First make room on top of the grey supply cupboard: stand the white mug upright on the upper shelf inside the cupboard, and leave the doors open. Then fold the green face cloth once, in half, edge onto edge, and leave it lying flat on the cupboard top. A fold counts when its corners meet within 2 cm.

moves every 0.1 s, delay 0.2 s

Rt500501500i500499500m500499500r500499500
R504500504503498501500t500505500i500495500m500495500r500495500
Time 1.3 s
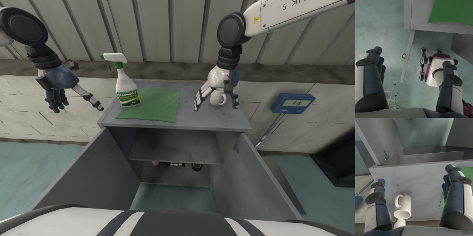C544 R537572345500600500400500506126t500425645i523574647m500574647r477574647e583485286 L410571340500600500600500494126t500576645i523426647m500426647r477426647e369512272

R511501511508495502500
R519502520515491503500t500504500i500496500m500496500r500496500
R526503527520488504500t500508502i500497501m500497501r500497501
R529504530523487505500t500501500i500499500m500499500r500499500
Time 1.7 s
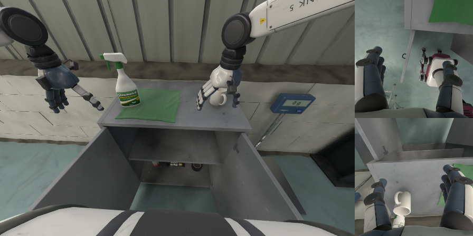C544 R540573348498600508400498501122t500429645i523569647m500569647r477569647e585485285 L410571340500600500600500494126t500576645i523426647m500426647r477426647e370512272

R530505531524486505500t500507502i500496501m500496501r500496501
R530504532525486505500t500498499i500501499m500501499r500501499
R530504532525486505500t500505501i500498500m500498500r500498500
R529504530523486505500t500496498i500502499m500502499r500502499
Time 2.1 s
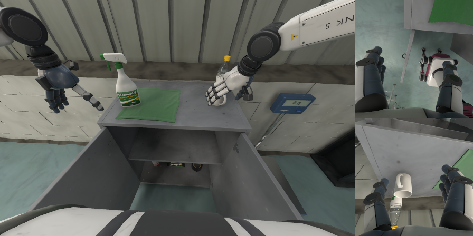C544 R552574361487592538402494480115t500434647i523566648m500566648r477566648e598487280 L410571340500600500600500494126t500576645i523426647m500426647r477426647e369512272

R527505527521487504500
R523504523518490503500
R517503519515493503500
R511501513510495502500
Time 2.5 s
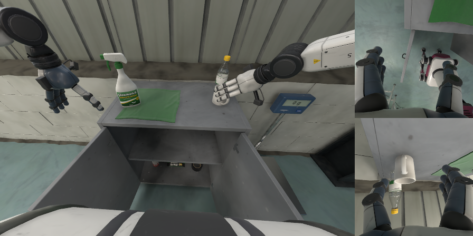C544 R563576374472575560408497460118t500432645i523567647m500567647r477567647e612496277 L410571340500600500600500494126t500576645i523426647m500426647r477426647e369512272

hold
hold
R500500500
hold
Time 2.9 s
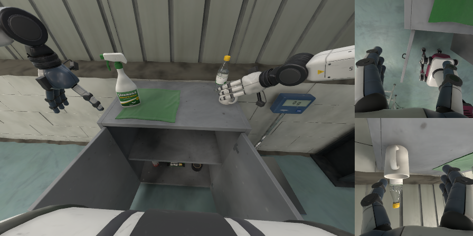C544 R567576378467567566411500455120t500430645i523567647m500567647r477567647e618503276 L410571340500600500600500494126t500576645i523426647m500426647r477426647e369512272

hold
R502501501
R509503505
R518508510
R525513516
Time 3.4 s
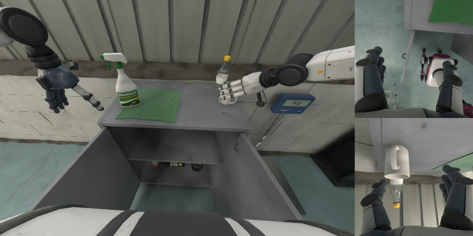C544 R567576379467567566411500455120t500430645i523567647m500567647r477567647e619503276 L410571340500600500600500494126t500576645i523426647m500426647r477426647e370512272

R528516518
R519511513
hold
hold
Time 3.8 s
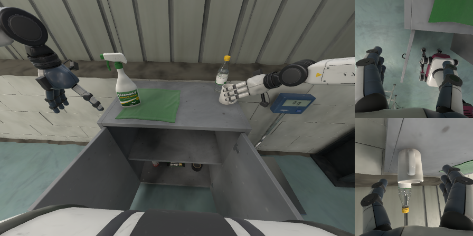C544 R577582385467567566411500455120t500430645i523567647m500567647r477567647e624514277 L410571340500600500600500494126t500576645i523426647m500426647r477426647e369512272

hold
hold
R496513512t500510500i500492500m500492500r500492500
R491524523t500514500i500488500m500488500r500488500
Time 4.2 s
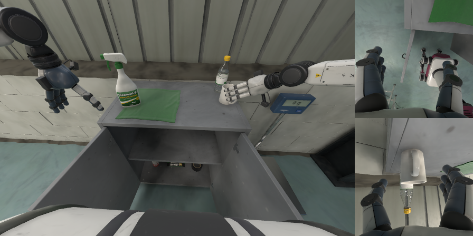C544 R578582386467567566411500455120t500430645i523567647m500567647r477567647e625516277 L410571340500600500600500494126t500576645i523426647m500426647r477426647e369512272

R489528527i500488500m500488500r500488500
R490522523t500508500i500489500m500489500r500489500
R492515515t500505500i500488500m500488500r500488500
R494510510t500504500i500488500m500488500r500488500
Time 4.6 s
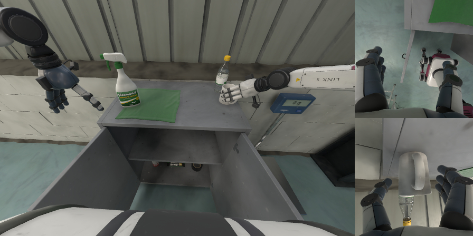C544 R575591394467568566411500455096t500442645i523556647m500556647r477556647e620521285 L410571340500600500600500494126t500576645i523426647m500426647r477426647e369512272

R497506506t500506500i500488500m500488500r500488500
Rt500508500i500490500m500490500r500490500
Rt500509500i500495500m500501500r500495500
Rt500510500i500496500m500502500r500496500
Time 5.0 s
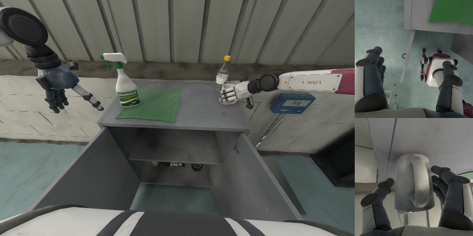C544 R572595398467567566411500455079t500447645i523542647m500544647r477542647e617525290 L410571340500600500600500494126t500576645i523426647m500426647r477426647e369512272

Rt500504500m500496500
Rt500518499i500489499m500488499r500489499
Rt500531495i500482497m500481497r500482497
Rt500535493i500481496m500481497r500481496
Rt500538492i500478496m500479497r500479496
hold
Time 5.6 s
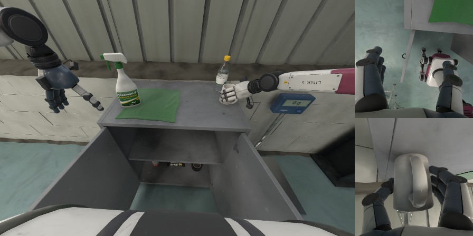C544 R573595398467567566411500455072t500451645i523538647m500541647r477538647e617525290 L410571340500600500600500494126t500576645i523426647m500426647r477426647e369512272

Rt500537492
R500499500
R500495499
R500489498
R500483497
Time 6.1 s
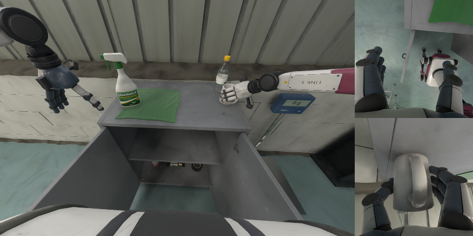C544 R573595398467567566411500455071t500452645i523538646m500540647r477537646e617525290 L410571340500600500600500494126t500576645i523426647m500426647r477426647e369512272

R500480496
R500480496
R500484497
R500491498
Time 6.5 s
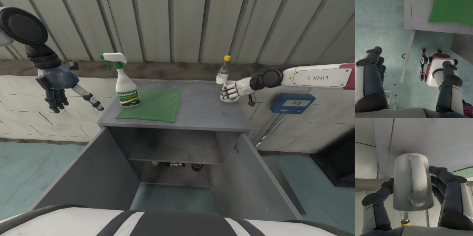C544 R572588397467567566411500455071t500452645i523538647m500540647r477537646e618521288 L410571340500600500600500494126t500576645i523426647m500426647r477426647e369512272

hold
hold
hold
R493499489500498500500
R486499477500496500500
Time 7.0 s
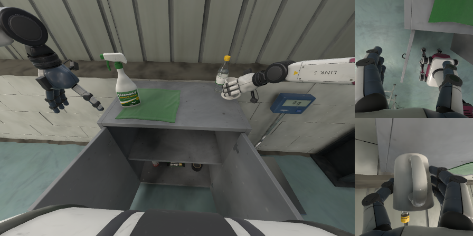C544 R573585396467567566411500455071t500452645i523538647m500540647r477537646e618520287 L410571340500600500600500494126t500576645i523426647m500426647r477426647e369512272

R478498465500494500500
R473499457500493500500
R470500453500492500500
R469500453499491500500e492468487
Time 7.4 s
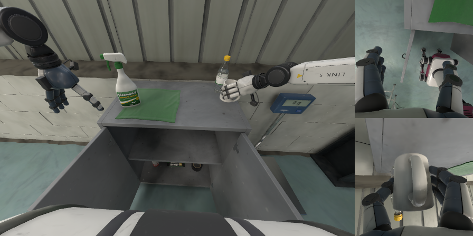C544 R567585388463567565413500451070t500452645i523538647m500540647r477537646e619515283 L410571340500600500600500494126t500576645i523426647m500426647r477426647e369512272

R467500453499491500500e477458492
R467500452499491500500e455445496
R468500451499491500500e447447496
R470500452500492500500e454460494
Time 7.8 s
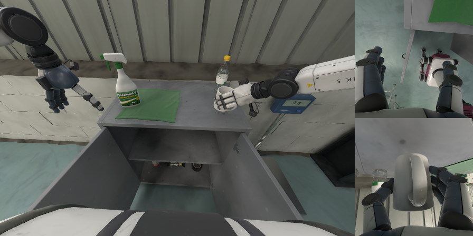C544 R554584368456567560419500441070t500452645i523538647m500540647r477537646e614500278 L410571340500600500600500494126t500576645i523426647m500426647r477426647e369512272

R470501452500492500500e464472493
R470501453499491499500e469478493
R469502454499491499500e469482495
R469507455500491500500e468488500
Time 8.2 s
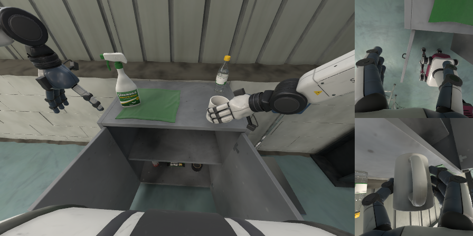C544 R542584348449566555427500432070t500452645i523538647m500540647r477537646e594481276 L410571340500600500600500494126t500576645i523426647m500426647r477426647e369512272

R470521463500493500500
R472534472499495500500
R477545484499496500500
R483550494
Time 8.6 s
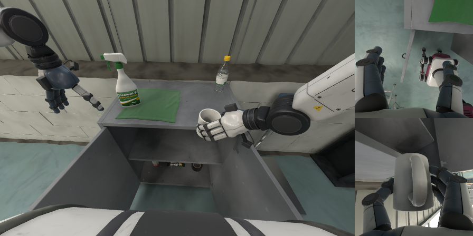C543 R529588330444567549435501424070t500452645i523538647m500540647r477537646e578476277 L410571340500600500600500494126t500576645i523426647m500426647r477426647e369512272

R486554499
R486554500
R486554500e475554535 Le500499500
R487553500e476555528
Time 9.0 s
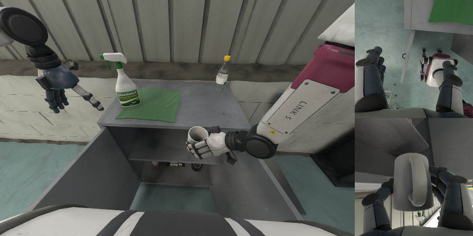C544 R520609326442567546438500422070t500452645i523538647m500540647r477537646e564491295 L410571340500600500600500494126t500576645i523426647m500426647r477426647e369512272

R487554501
R487554501
R487554501
R487553502500501500500e485556510
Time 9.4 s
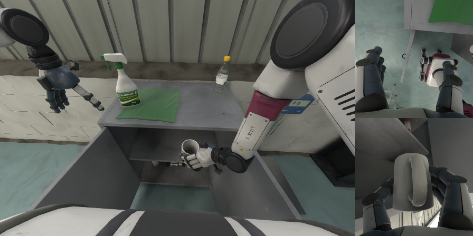C544 R515632327442567546438500422070t500452645i523538647m500540647r477537646e555515308 L410571341500600500600500494126t500576645i523426647m500426647r477426647e370512272

R489553506500502500500
R492552513500503500500
R497549522500505499500
R502545529500507499500e500543498
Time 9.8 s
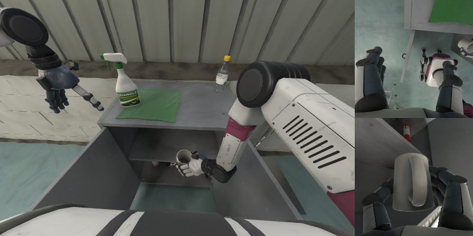C544 R509655327442567546437500422070t500452645i523538647m500540647r477537646e550538313 L410571340500600500600500494126t500576645i523426647m500426647r477426647e370512272

R506538537500508500500e503537497
R510532543500509500500e506532496
R515526548500511499500e508527495
R517521549500511499500e508525495
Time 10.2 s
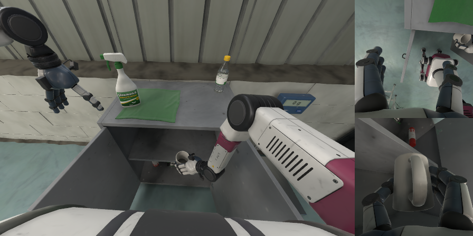C544 R509674339446567551431500428070t500452645i523538647m500540647r477537646e550557312 L410571340500600500600500494126t500576645i523426647m500426647r477426647e370512272

R518519550500511499500e507526494
R518519549500511500500e506529492
R515519543500510500500
R512520534500508499500
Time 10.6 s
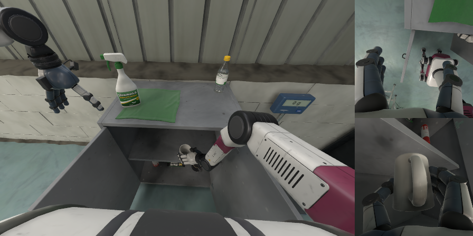C544 R515685359454567558421500438070t500452645i523538647m500540647r477537646e554569310 L410571340500600500600500494126t500576645i523426647m500426647r477426647e369512272

R508520520500505499500
R505518508
R503510502
hold
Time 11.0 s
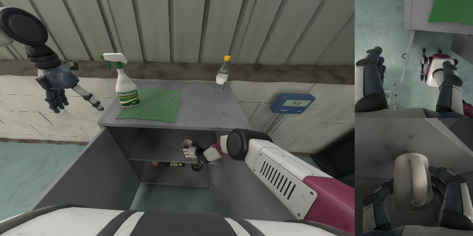C544 R519694373460567563415500447070t500452645i523538647m500540647r477537646e555583304 L410571340500600500600500494126t500576645i523426647m500426647r477426647e369512272

hold
hold
R501500501
R500502501
R500504500
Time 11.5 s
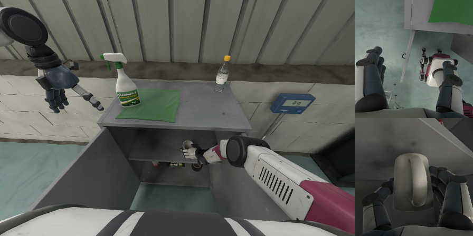C544 R520697373461567563415500447070t500452645i523538647m500540647r477537646e555587302 L410571340500600500600500494126t500576645i523426647m500426647r477426647e369512272

R500505499
R500505500
R500505501
R500506500
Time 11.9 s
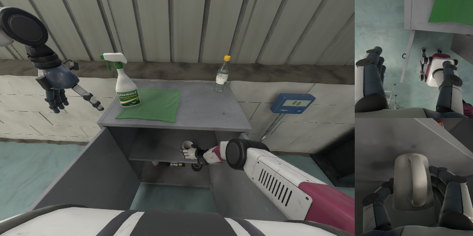C544 R520698373461567563415500447070t500452645i523538647m500540647r477537646e555589301 L410571340500600500600500494126t500576645i523426647m500426647r477426647e369512272

R501506499
R501499499
hold
hold
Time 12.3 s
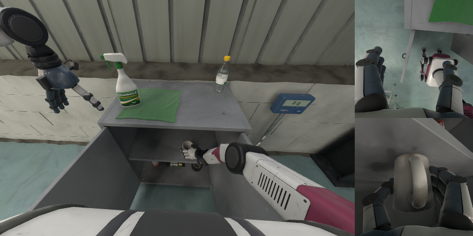C543 R520700374461567563415500447070t500452645i523538646m500540647r477537647e555592299 L410571340500600500600500494126t500576645i523426647m500426647r477426647e370512272

hold
hold
R500500500
Rt500519498i500489498m500489499r500489498
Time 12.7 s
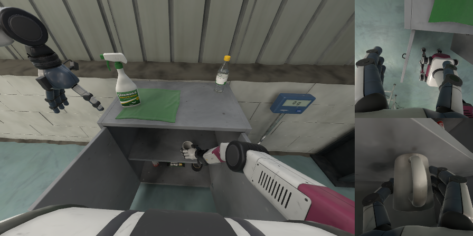C543 R520699374461567563415500448070t500452645i523538647m500540647r477537647e555591300 L410571340500600500600500494126t500576645i523426647m500426647r477426647e369512272

Rt500501500i500500501m500500501r500499500
Rt500499500i500502500m500502500r500502500
Rt500498500i500503500m500503500r500503500
Rt500497500i500504500m500504500r500503500
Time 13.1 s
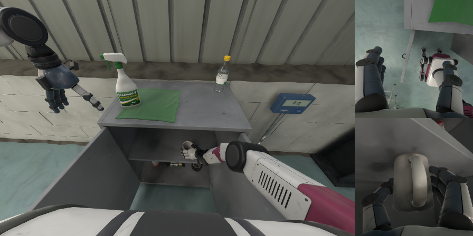C544 R520699373461567563415500448073t500450645i523539647m500541647r477538647e555591300 L410571340500600500600500494126t500576645i523426647m500426647r477426647e369512272

Rt500493500i500512500m500509500r500512500
Rt500483500i500519500m500516500r500520500
Rt500486500i500518500m500515500r500519500
Rt500493500i500511499
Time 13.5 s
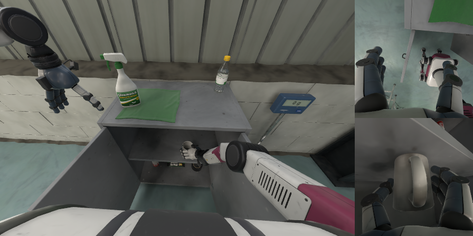C544 R520699373461567563415500447084t500446645i523546647m500548647r477546647e555591300 L410571340500600500600500494126t500576645i523426647m500426647r477426647e369512272

hold
Rt500502500r500501500
Rt500501500
hold
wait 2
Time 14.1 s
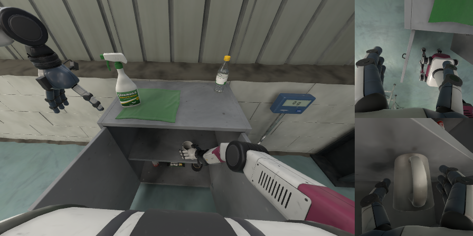C544 R520699373461567563415500447105t500438645i523561646m500560647r477561647e555591300 L410571340500600500600500494126t500576645i523426647m500426647r477426647e369512272

hold
R505491491t500509500i500491501m500493500r500493500 L500500502502502498500t500492500i500509500m500509500r500509500
R511481481t500512500i500487500m500490499r500489499 L500501505504504496500t500488500i500512500m500512500r500512500
R517471473i500488500m500490500r500489500 L500501507506506494500t500489500i500511500m500511500r500511500
R519466467t500507500i500489500m500489500r500489500e512449521 L500502509507508493500t500491499i500504499m500504499r500504499
R514463462499496499500t500505500i500488500m500488500r500488500e509448518 L500502509508509492500i500504500m500504500r500504500
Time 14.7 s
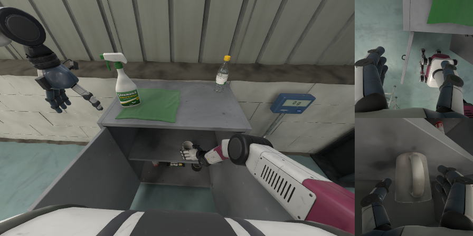C544 R523694368461567563415500448090t500445645i523552647m500553647r477553647e559578307 L410571342504600504599497490114t500567646i523436647m500436647r477436647e368514270

R508464459498491497500t500505500i500488500m500489500r500488500e505451513 L500502509508508492500t500501501i500502500m500502500r500502500
R500465457497486496500t500507500i500488500m500489500r500488500e501454509 L501501510508508492500t500489502i500509501m500509501r500509501
R495465457496484495500t500508500i500489500m500488500r500488500e496455506 L501501510508508492500t500498500i500502500m500502500r500502500
R492465457496483495500t500509500i500495500m500494500r500495500e492456504 L500502509508508492500t500489501i500506501m500506501r500506501
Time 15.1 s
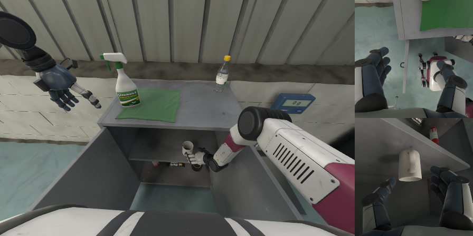C544 R528681354459569560418501443074t500450645i523540647m500542647r477542647e561562312 L411572345514598512597488479105t500562645i523440647m500440647r477440647e365518268

R491463459496483495500t500509500i500495500m500495500r500495500 L500502510508508492500t500502498i500498499m500498499r500498499
R491459464497484495500t500511500m500496500r500497500 L500502510508509492500t500503499
R491453471498486495500t500502500m500498500r500498500 L500502510508509492500
R490449479499489496500t500513497i500492498m500491498r500491498e487443491 L500502509508508492500i500498500m500498500r500498500
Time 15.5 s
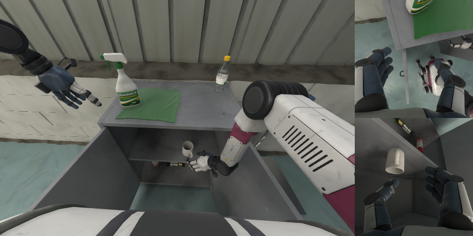C544 R525666336453575546433504426057t500458645i523532647m500533647r477533647e558543314 L411572350527594520592481466093t500556646i523445647m500445647r477445647e363523266

R490446486499491496500t500505500i500499500m500499500r500499500e486441485 L500502510508508492500
R491445493500493496500t500505500i500501500 L500502510508508492500
R492444498500494497500 L500502510508508492500
R492444499500495497500r500501500 L500503510508508492500
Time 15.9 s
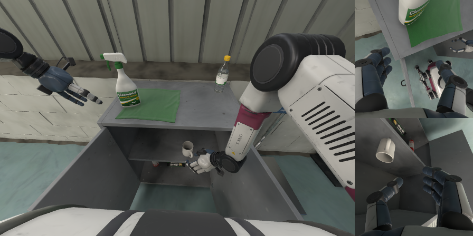C544 R521643326451579537447507415041t500469644i523527646m500527646r477527646e551514307 L412573355542587527583475450101t500560645i523441647m500441647r477441647e361527264

R492444501501496497500 L501502511508508493500
R492443501501496497500 L501502510508508492500
R492443501501496497500 L500502509508508492500
R491445506502495496500 L500503510508508492500
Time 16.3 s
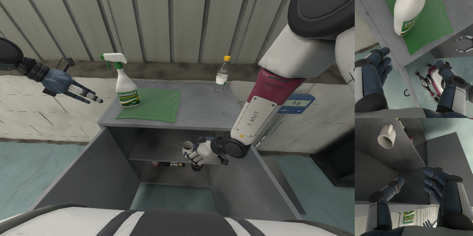C544 R518622326453581535452510413043t500469645i523529646m500529647r477529647e551496298 L412574358553579530575472439101t500560645i523441647m500441647r477441647e361530264

R489448513503494495500 L501502511508508492500
R486456525504493493500 L501503511508508492500
R484465537505492491500 L501503511509508492500
R484478547506492489500 L500504511509508492500
